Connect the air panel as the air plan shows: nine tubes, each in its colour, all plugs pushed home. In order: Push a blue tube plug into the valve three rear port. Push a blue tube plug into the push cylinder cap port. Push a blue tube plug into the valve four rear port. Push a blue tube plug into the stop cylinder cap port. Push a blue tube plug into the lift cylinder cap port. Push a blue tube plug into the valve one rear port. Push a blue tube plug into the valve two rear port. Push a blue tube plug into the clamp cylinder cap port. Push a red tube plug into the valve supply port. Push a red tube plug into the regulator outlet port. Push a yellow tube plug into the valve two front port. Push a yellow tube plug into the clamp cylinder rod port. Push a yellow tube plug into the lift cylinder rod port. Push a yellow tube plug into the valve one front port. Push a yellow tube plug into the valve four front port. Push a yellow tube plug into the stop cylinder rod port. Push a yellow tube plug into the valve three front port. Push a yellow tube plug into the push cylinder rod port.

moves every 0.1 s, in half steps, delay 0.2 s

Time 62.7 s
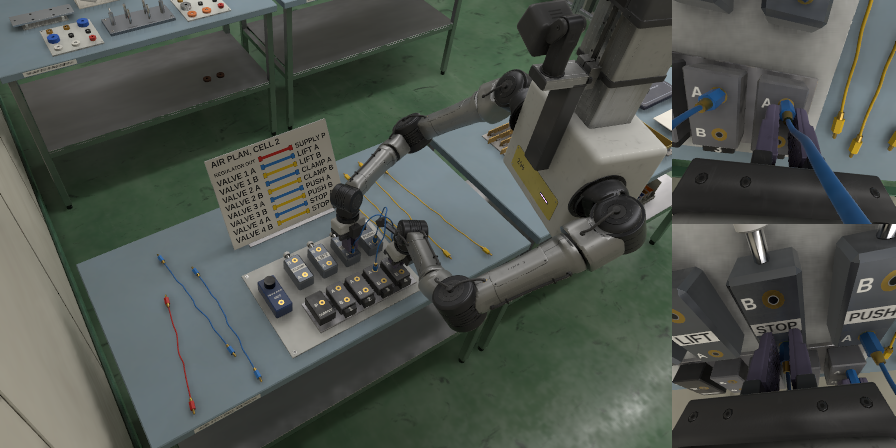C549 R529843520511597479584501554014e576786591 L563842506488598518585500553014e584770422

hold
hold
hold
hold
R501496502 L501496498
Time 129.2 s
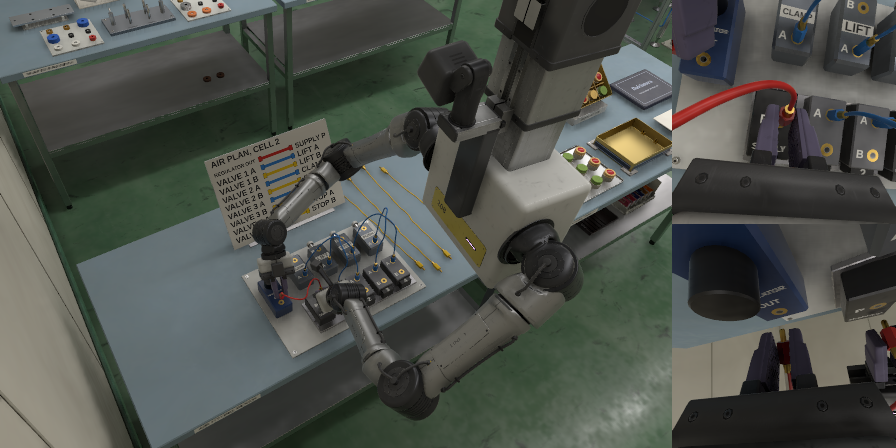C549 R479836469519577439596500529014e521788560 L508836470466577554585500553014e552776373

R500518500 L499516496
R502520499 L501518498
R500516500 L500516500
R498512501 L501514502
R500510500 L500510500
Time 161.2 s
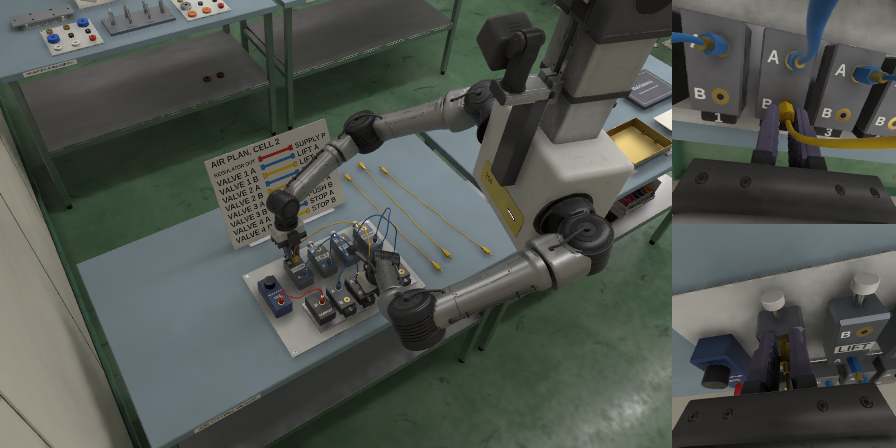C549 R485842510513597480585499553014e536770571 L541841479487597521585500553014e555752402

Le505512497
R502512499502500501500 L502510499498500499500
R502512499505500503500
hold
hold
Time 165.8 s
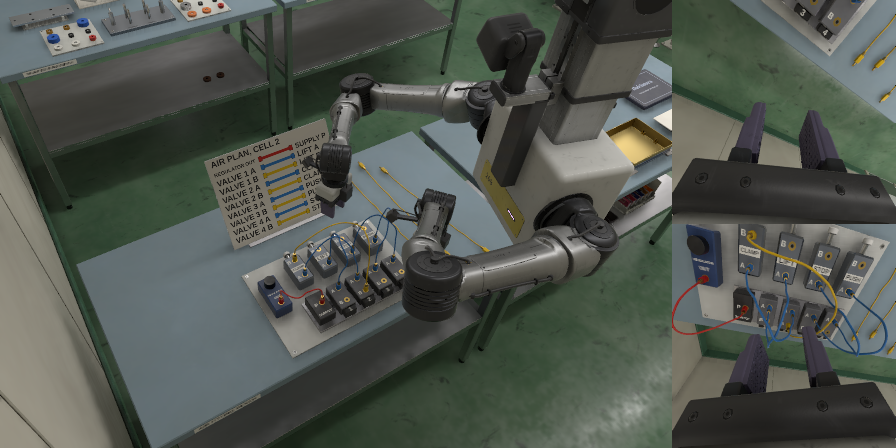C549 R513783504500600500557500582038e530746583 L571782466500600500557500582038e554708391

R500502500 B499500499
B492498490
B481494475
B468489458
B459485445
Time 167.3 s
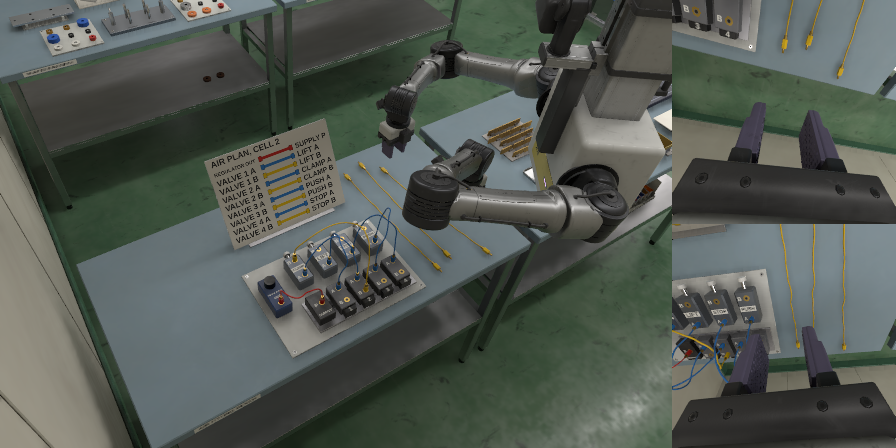C549 R558783564500600500581500559038e600746633 L600782509500600500581500558038e559708444

hold
hold
hold
R487518522505500505500 L501518502495500495500
R473536545513500509500 L499536502487500491500
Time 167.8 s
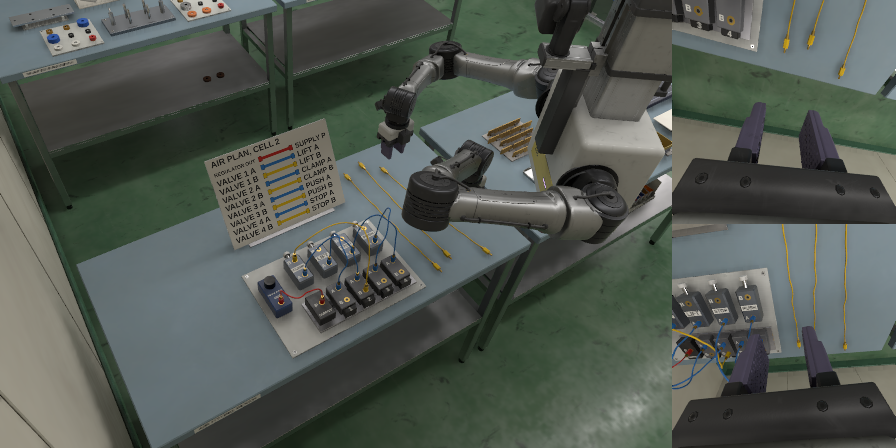C549 R557783563500600500581500559038e600746632 L600782508500600500581500559038e559708443

R466550561517500510500 L500550506485500490500
R462556566518500514500 L499556504482500488500
R460560569519500516500 L499560504480502487500
R460560569521500515500 L499560504480502487500
R460562569521502515500 L499562504480500487500
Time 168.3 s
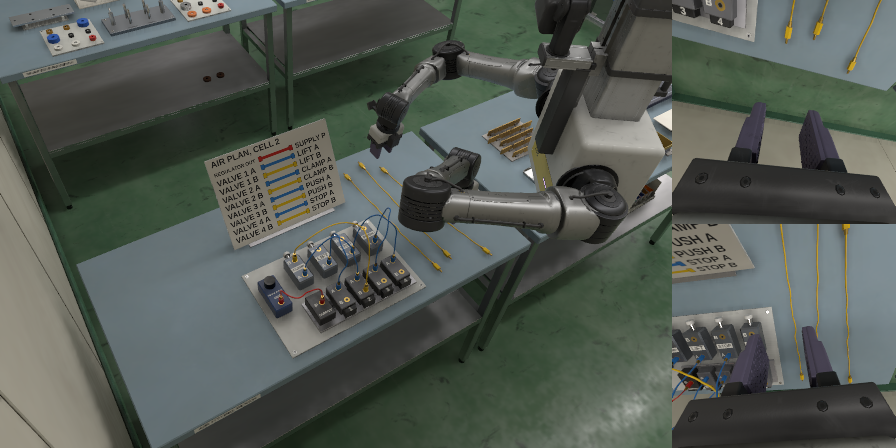C549 R549794577491599513581500559038e603748635 L599794509510599487581500558038e558715449

R460564567521502515500 L499564504480500487500
R462566566520500513500 L499566504482500486500
R463568562520500513500 L499568504482500486500e509554535
R466570559519500516500 L499572504480500487500e512556538
R467572556519500516500 L499574504480500487500e516560535
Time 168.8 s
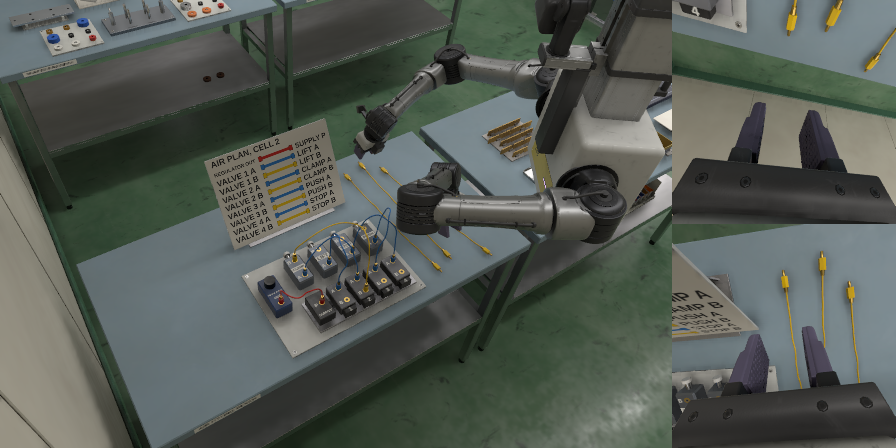C549 R538812595479592532581499558038e606752636 L599812511523592468581500558038e559730458

R470576549519500516500 L501576504482500486500e519564534
R473578540518500514500 L501574502484502488500e521562534
R482572532516500512500 L500570500485502491500e523556531
R487564522513500511500 L500564500488500493500e525554522
R490552511510500508500 L500552500492500494500e523554508
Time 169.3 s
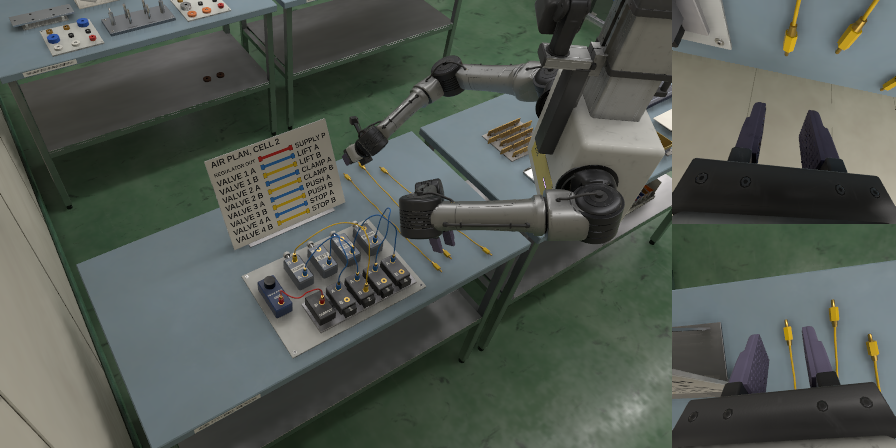C549 R530833609467582547582499558038e606760631 L599833511534581453582500557038e563747468

R495540503506498507500 L499540498495500495500e520552499
R499522498503498503500 L500522500498500499500e512530499
Le504510499
R498500501 L498500501
hold
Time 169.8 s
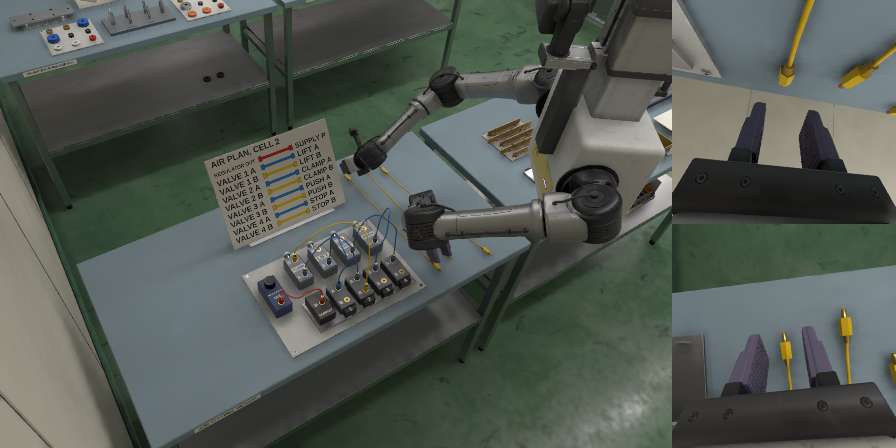C549 R529844612463577552581499559038e605767626 L599844511537577448582500558038e569760471

hold
hold
R498500499 L498500501
L498500499
hold
hold
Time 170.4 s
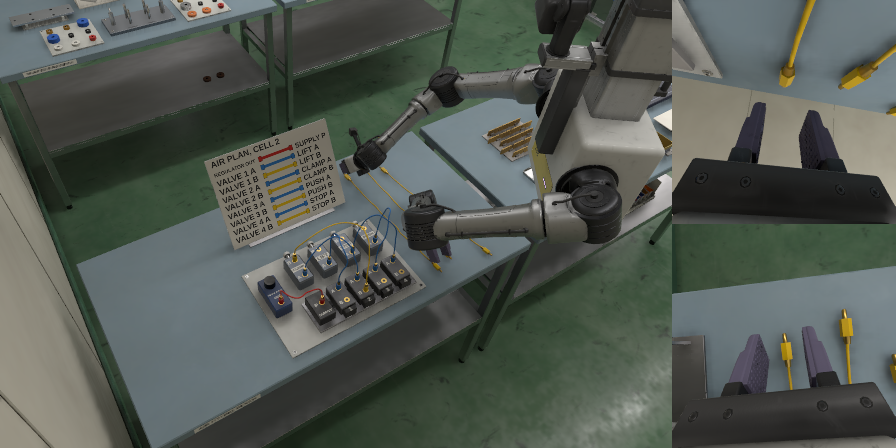C549 R529844612463577552581500559038e605767626 L599844511537577448582500558038e569760471

hold
R499514498500502500492 L499514498498500501492
R499530496 L499530498
R501536496501502502500 L499536498e518536497
R501536498 L499536498e520540490
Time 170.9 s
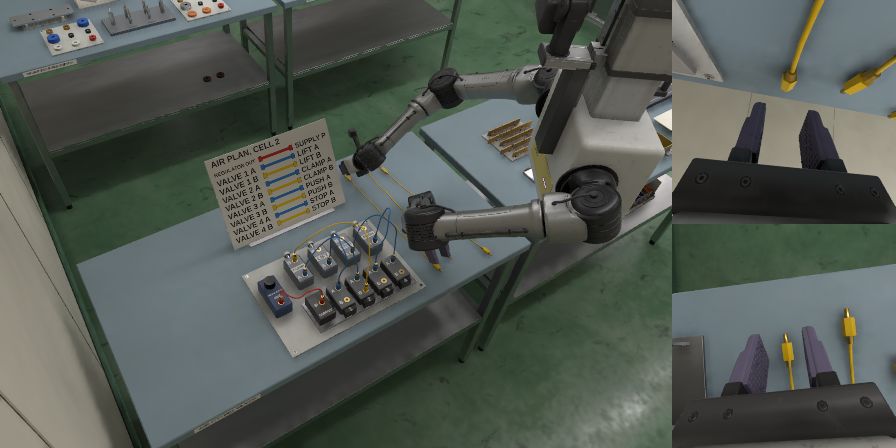C549 R528846611463577553582500558038e605768625 L599846511537576447582500558038e569761471

R501530498 L499530498e515530496
R500520500 L500520500
L501510502
R500502500
hold
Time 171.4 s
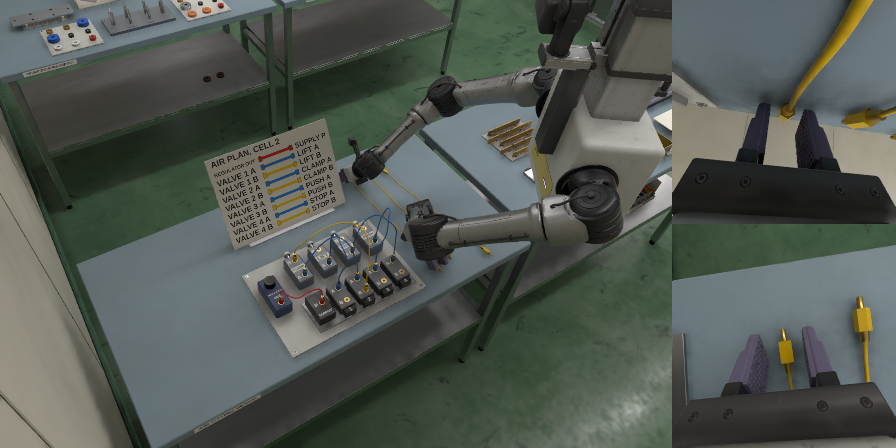C549 R528853611463576553582500557033e604772620 L599853511537576447582500558030e573769470

R500500500500500500470 L500500500500500500470
R500500500
hold
hold
hold
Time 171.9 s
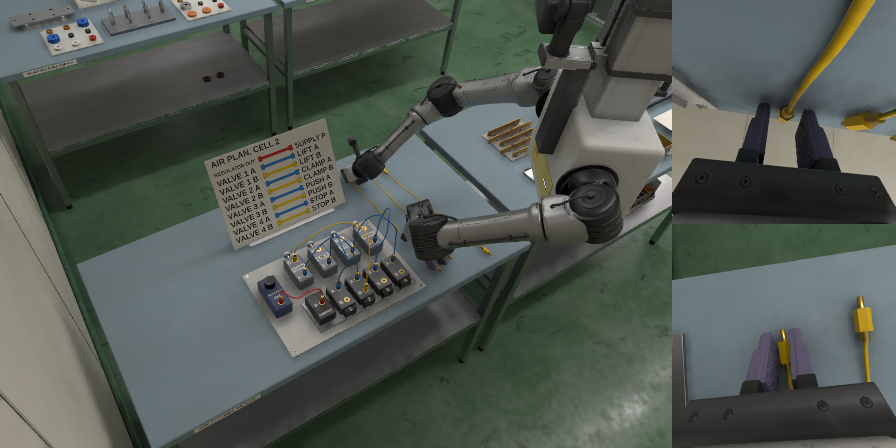C549 R528853611463576553582500557014e604772620 L599854511537576447582500558027e574769471

hold
hold
hold
R503486495485500491500 L497484505513500509500
R508470490472500481500 L492470510527500518500
R507462488469500477500 L487464514532500520500
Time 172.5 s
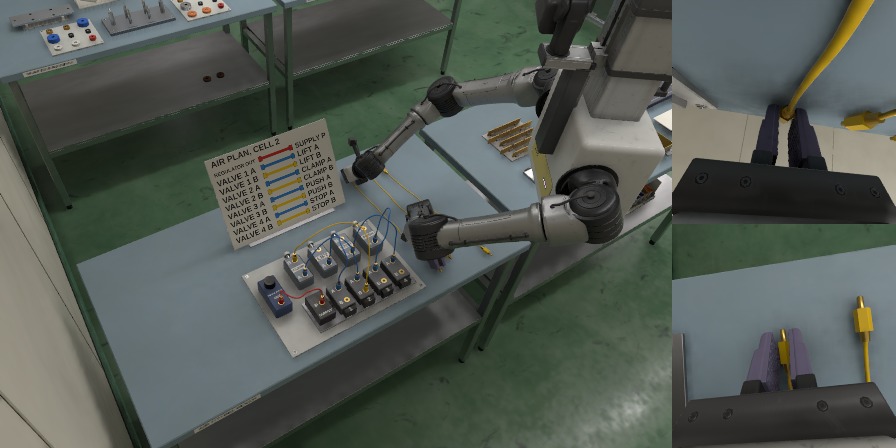C549 R529853611464577552582500557014e604772620 L599853511536577448582500558014e574769471

R509466485470500479500 L488468516530500521500
R514470482470500479500 L490470517530500521500
R513468480467500478500 L489468520530500521500
R511468480467500478500 L484468519530500521500
R513468480470500479500 L485468521530500521500
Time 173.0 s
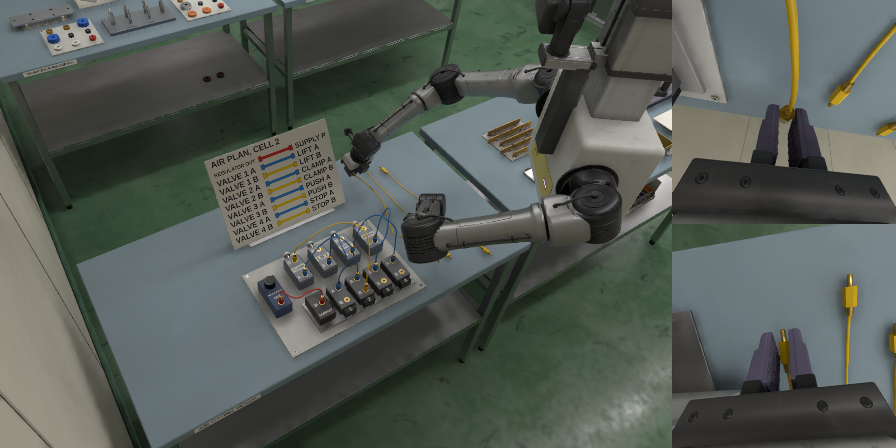C549 R532844607481594527582500557014e605765627 L596844515518595474582500557014e567759461

R515466479470500479500 L487466520530500521500
R515460479469500477500 L487462522530500521500e489474474
R515450477469500477500 L483452523530500521500e489472474
R515440477470500479500 L481440524530500521500e490472472
R519426476470500479500 L481424524530500521500e490468470
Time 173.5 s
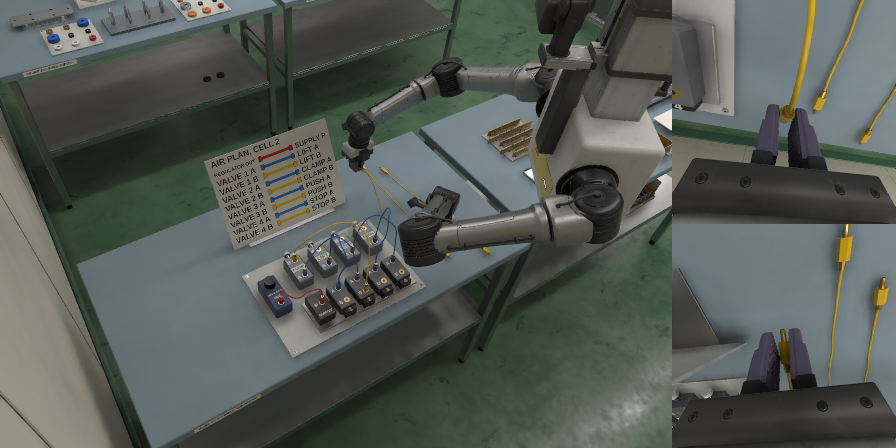C549 R535834601502600498582500557014e606761631 L592834521498600502582500557014e563752454

R518410474470500479500 L482412526530500521500e490466472
R514400476472500481500 L484402525526500518500e488456478
R515394477477500483500e498462517 L483396521521500515500e489448482
R511392478482502486500 L479394516518502514500e490444480
R506396476484502488500 L475398507517502510500e492436471
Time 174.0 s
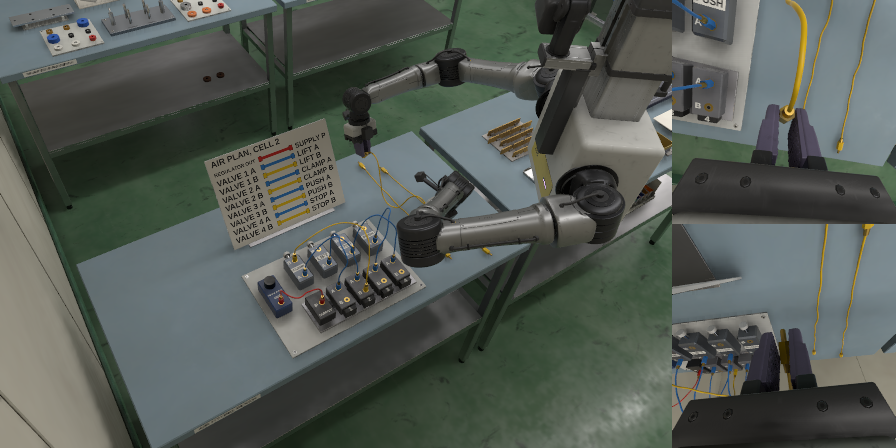C549 R540811594519594471582501557014e607755635 L587810527480594528582500557014e560742446

R499406465485504490500 L462408489515504509500
R490418455487508491500 L447418471512508507500
R482434447490510492500 L434434455510512506500
R475450445493512496500 L427450445507512504500
R472466443495514497500 L423466438505512503500e530450403
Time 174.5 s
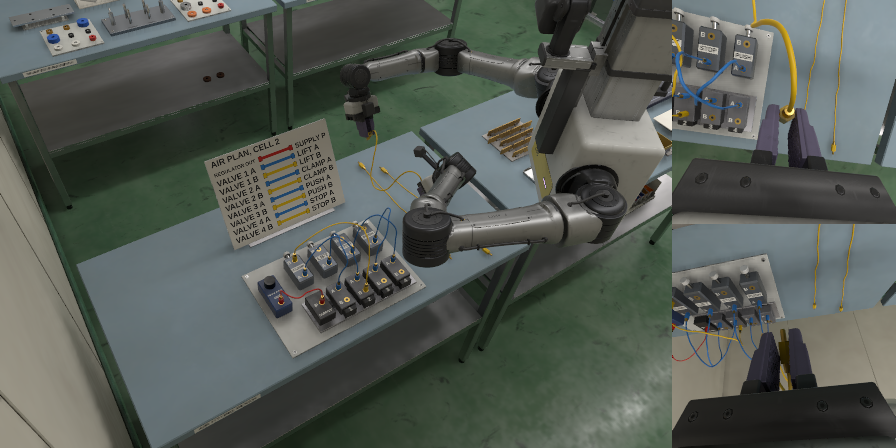C549 R540785585526586457585500553014e604746636 L576785525474586543585500553014e559725434

R471476446497514497500 L422476434503514503500
R470484448498514499500 L427484435502514501500
R471490452498512501500 L432490437501512502500
R475496461498510501500 L444496447501510502500
R480498470500508500500 L456498458500508500500
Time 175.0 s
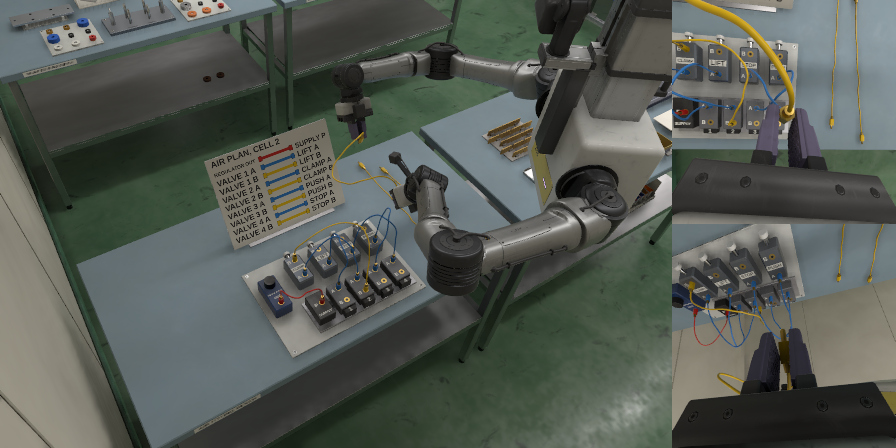C549 R532777570523584451591500542014e595745629 L556777507477584549591500542014e568713409

R490498484500504500500e492494492 L475500478
L492498494
R501500502
hold
hold
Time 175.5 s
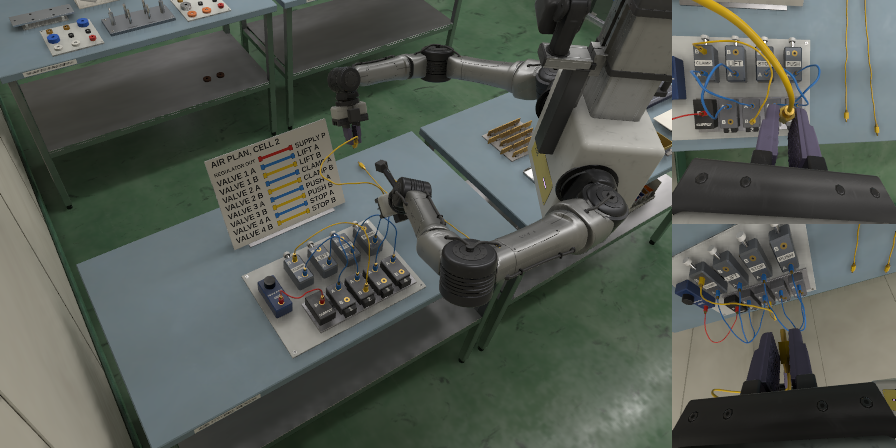C549 R528776564520584450593500538014e592745624 L548776500480584550593500538014e572710401

L500500500
hold
B504503505
B514511517
B526520533
B536525544
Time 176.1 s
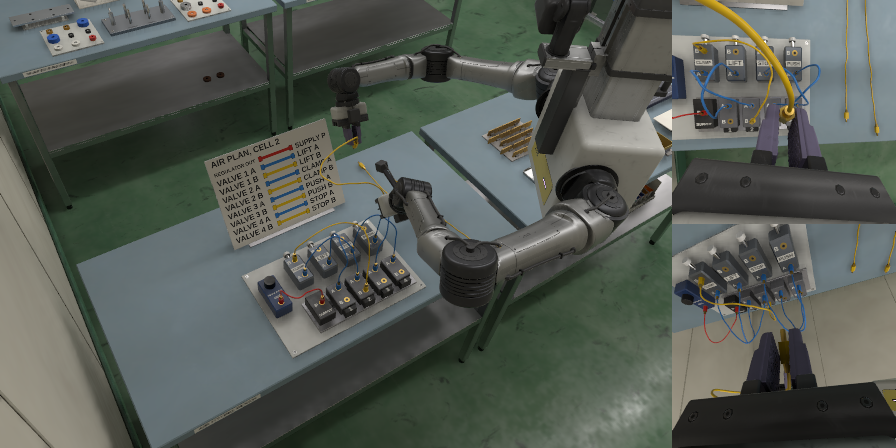C549 R528776564521584450592500538014e591745624 L548776499479584550592500538014e572710400

B539526547
B535522541
B524513528
B509505512
hold
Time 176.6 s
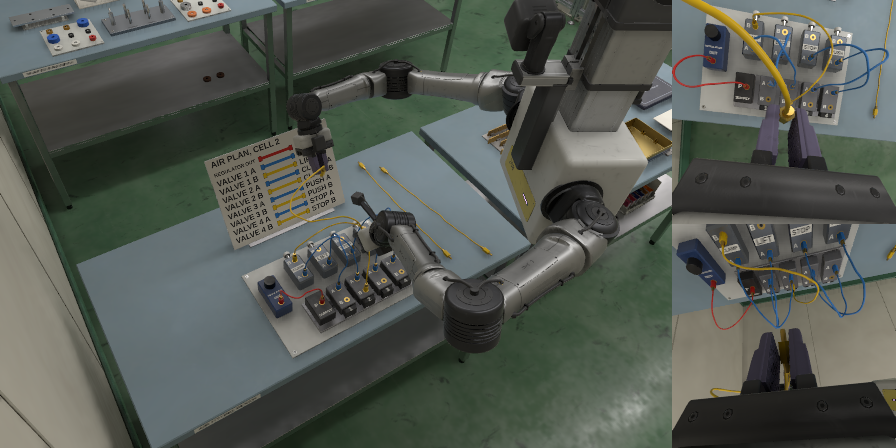C549 R502776530528584453586500552014e556745600 L531776469472584546586500552014e571710376

hold
hold
hold
hold
hold
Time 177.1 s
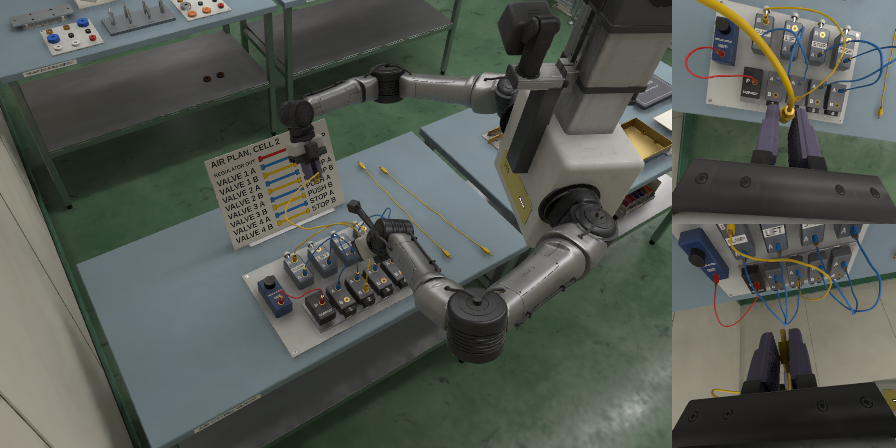C549 R500776526529584454585500553014e552745597 L530776466471584546584500553014e571710373

hold
R501528498500500500508 L499528502500500500508
R503558495498500499500 L497558505502500501500
R505578495 L498578507505500503500
R504586493498500499500 L495586505505500503500
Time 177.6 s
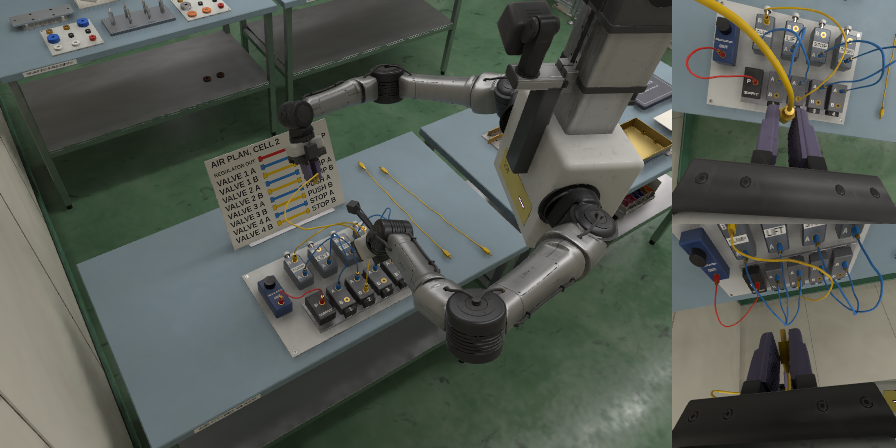C549 R500779526529584454585500553014e552746596 L530779466471584546584500553014e571712373

R504592493495500497500 L493592506e491566513
R504594491495500497500 L496594507503500503500e492568517
R504594491496500499500 L496592507505500503500e497568513
R506592490496500499500 L494592508505500503500e500574516
R506588490495502497500 L492590510505500505500e503572518
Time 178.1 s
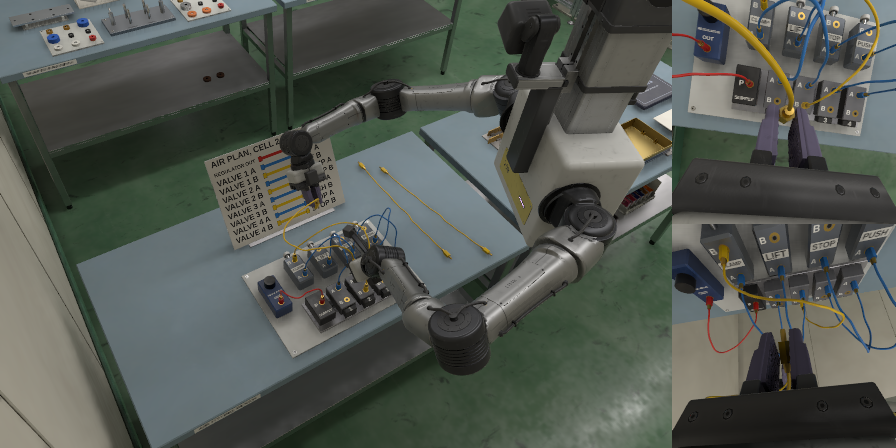C549 R501802524531581451584500554014e554757592 L528802468469582549585500553014e568730376

R506586490497502497500 L492586510505498505500
R508578490498500499500 L492576510505498503500
R507566488496500499500 L494566510505500503500
R506552490 L492552510
R504538493498500499500e499510480 L494538508502500501500
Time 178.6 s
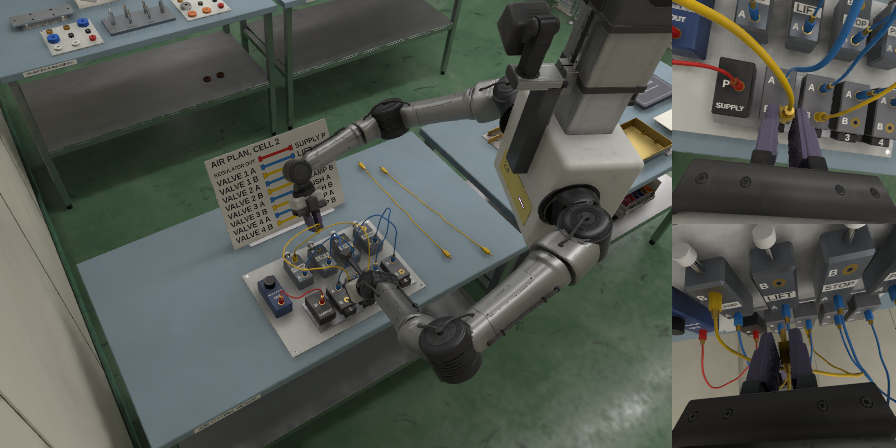C549 R503827521533578447585500553014e556769584 L527827471467578553584500554014e569749382

R501520496 L497520505502500501500
R500506500
hold
R500500500
hold
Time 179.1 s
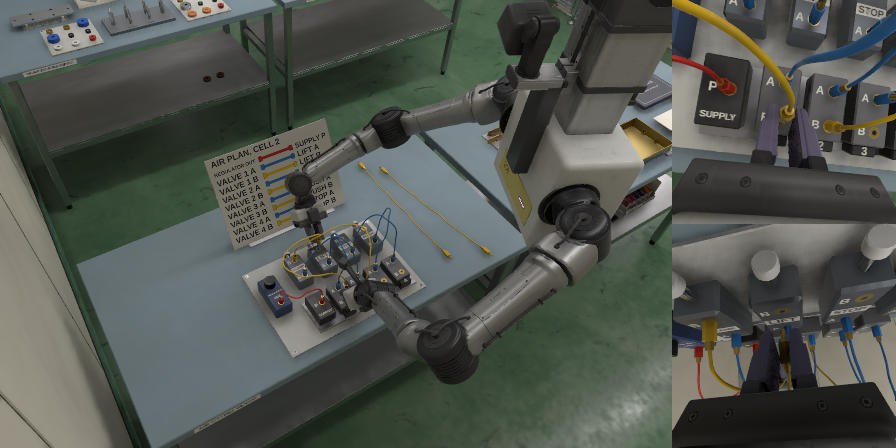C549 R504835519534577446585500553014e556772579 L526835473466577555585500553014e570756385

hold
hold
R501498502
hold
hold
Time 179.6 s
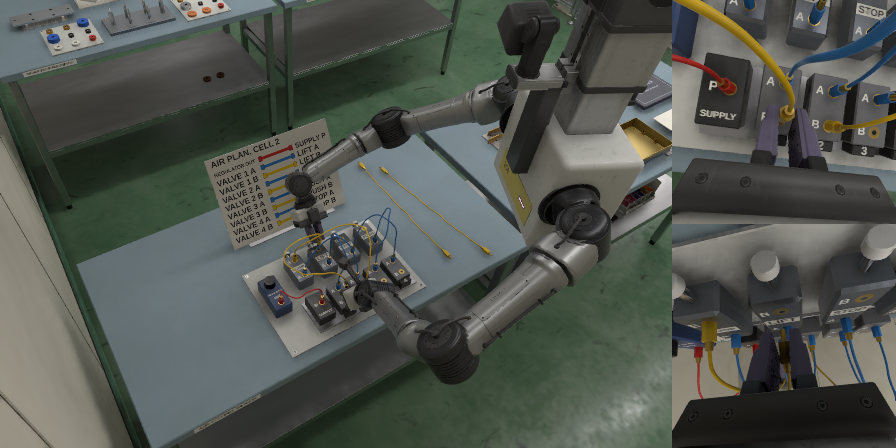C549 R504836519534577446585500553014e556772579 L526835473466577554585500553014e570756385

hold
hold
R500512500 L500508500
R502522499499500498500 L502518499
R502522499 L502520499
R502516499 L500514500
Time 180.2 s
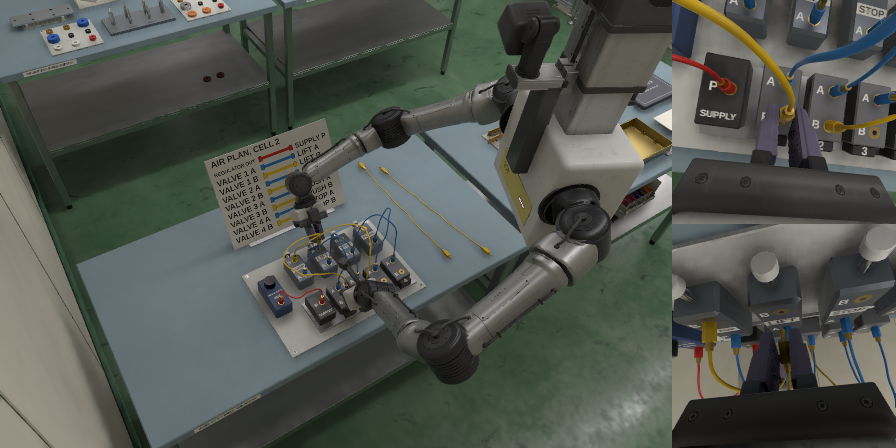C549 R504836520534577446585500553014e556772579 L525836473466577554585500553014e570756385

R498512501 L498512501
R498512501 L499512498
R499508502502500501500 L501508496498500501500
R499504502505500503500 L503502495496500499500
R497502505512500507500 L505502495488500493500
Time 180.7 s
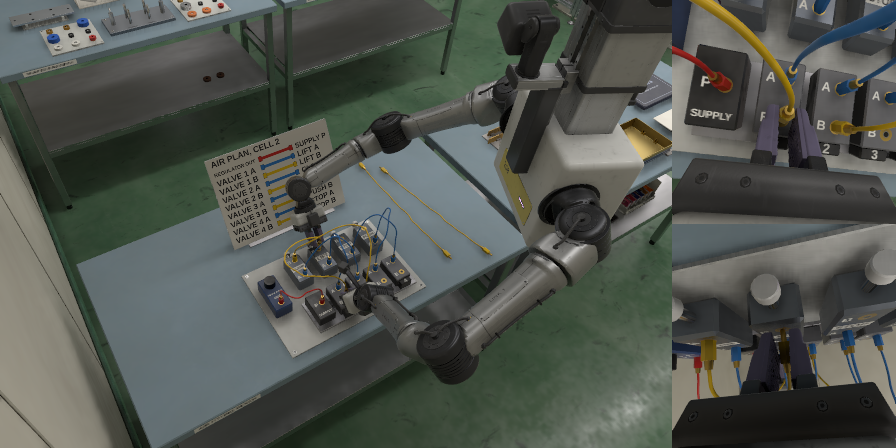C549 R504841520535576445585500553014e557774575 L526840472466577555585500553014e571759386

R496500507520500513500 L505502495480500487500
R496498507523500515500 L505500495477500485500
R498498507523502517500 L505498495475500484500
R499498502525500516500 L505498495473500482500e458450544
R497498505525500516500 L503498495473500484500
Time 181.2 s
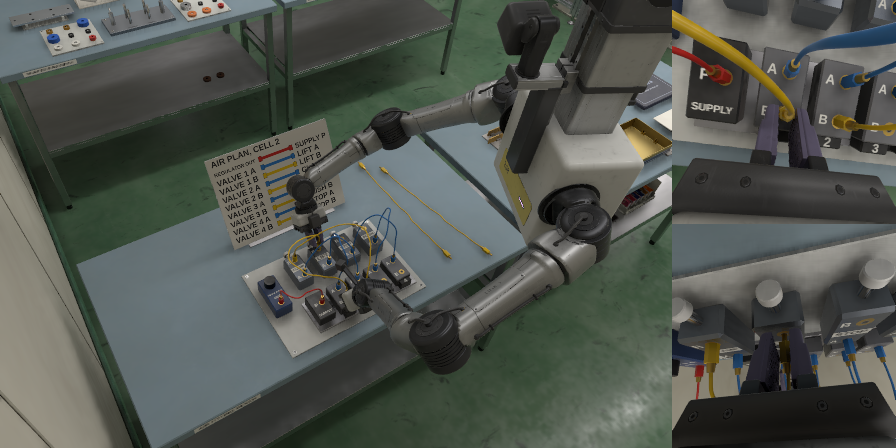C549 R503841521528585456585500553015e556772579 L526841471472585545585500553015e565753390

R499498502525500516500 L501498498473500484500e476474535
R501498502524500514500 L501496498475500484500e487496528
R501498502515500509500
R500500500 L502500499495500497500
hold
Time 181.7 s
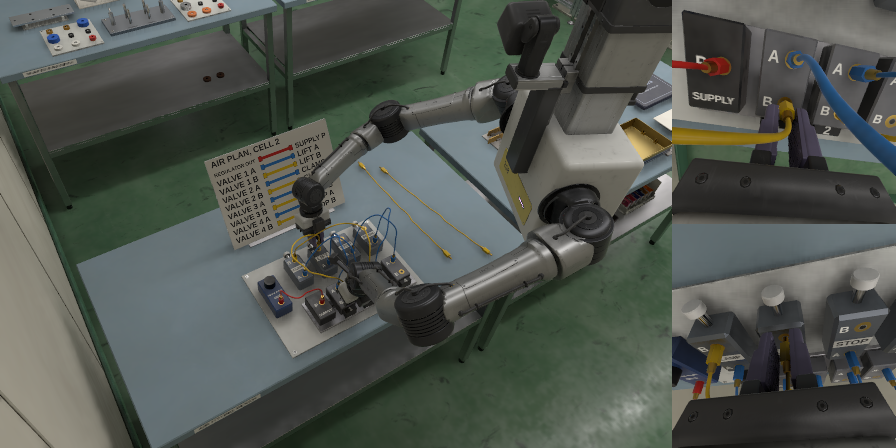C549 R503840521514596478585500553015e555768582 L527840470486597522585500553015e557745400

hold
R500502500502500501490 L500500500499500498490
R500502500503500503500
R502502499503500503500 L500502500498500499500
R502504499
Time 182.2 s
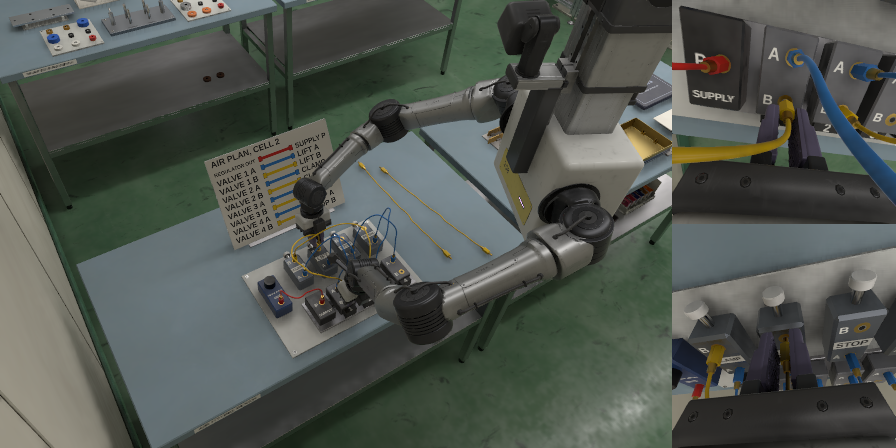C549 R503840522513597480585500553014e555768581 L527840470487597520585500553014e557745401

R500506500 L500504500
R500508500 L500506500
R502510499505500503500 L501508502495500497500
R502512499507500504500 L501510502495500495500
R500512500498500499500 L500512500502500501500
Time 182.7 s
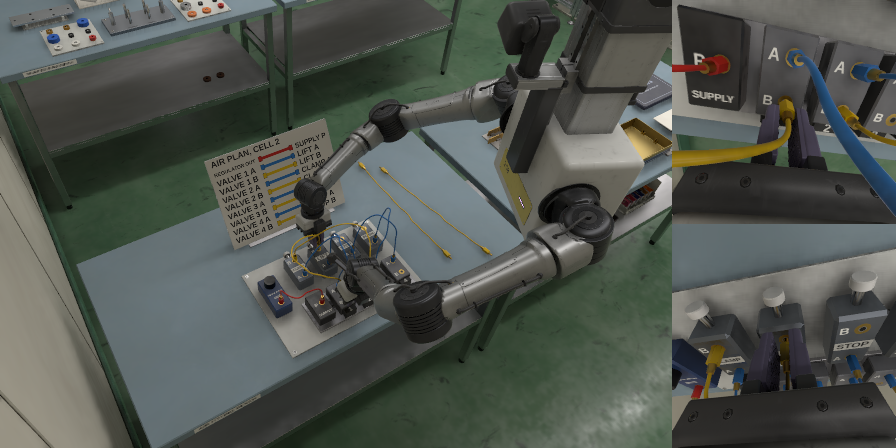C549 R503840522512597481585500553014e555768581 L527840470488597519585500553014e557745401

R500514500490500494500 L502514499510500508500
R502516499498502501500 L502514499502500501500
R501516498510502508500 L502514499490500494500
R502518499505500503500 L502518499495500497500
R500516500493500496500 L504520499505500505500
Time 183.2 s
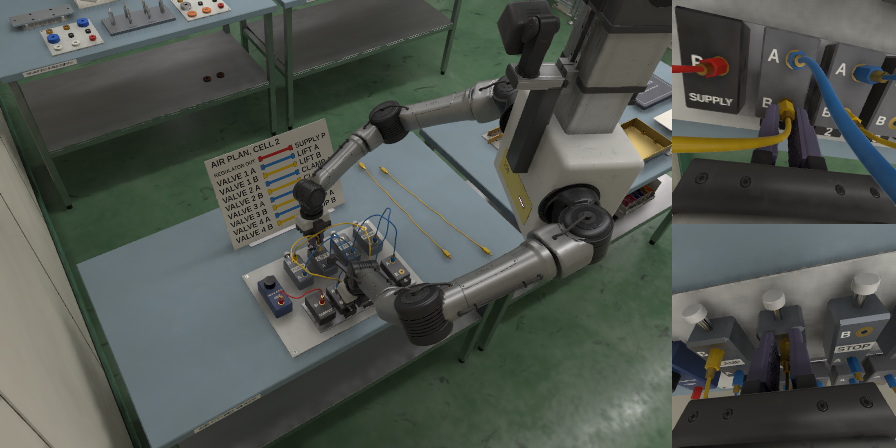C549 R503842522512597480585500553014e555768581 L527841470487597521585500553014e557746401

R502514499495500497500
R502512499503502503500 L503516497495500497500
hold
hold
R500504500 L503508497e496498507
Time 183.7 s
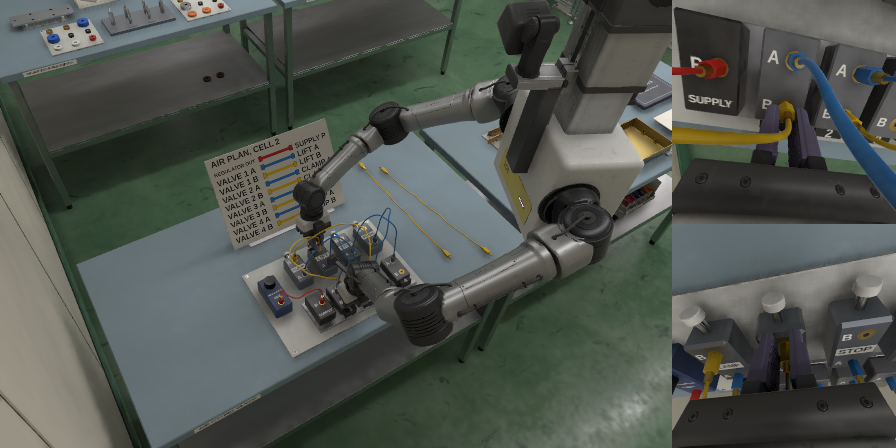C549 R503843521513597480585500553014e555769580 L527842471487597521585500553014e557747401

R500498500e495492503 L503502497e495494505
R500496500502500501500 L503500497
hold
hold
hold
